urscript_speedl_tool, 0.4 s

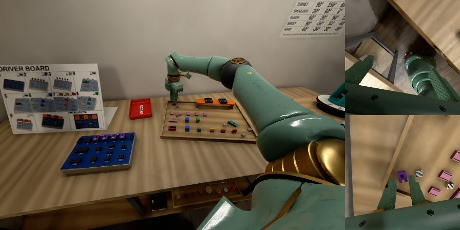R 8 367 579, 0 100 1, 55 0 -84, 25. L -491 179 -37, 0 100 0, 79 0 61, 110. Base. Head -38 40. Camera 415, 0 64 77, 100 0 0

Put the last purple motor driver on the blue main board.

speedl(in_tool([-0.001, 0.001, 0.003, 0.00, 0.00, 0.00]), a=5) # right
rq_move(197) # right
speedl(in_tool([0.000, 0.000, 0.000, 0.00, 0.00, 0.00]), a=5) # left
rq_move(0) # left
set_base([0.000, 0.000, 0.000])
set_head([0.00, 0.00])
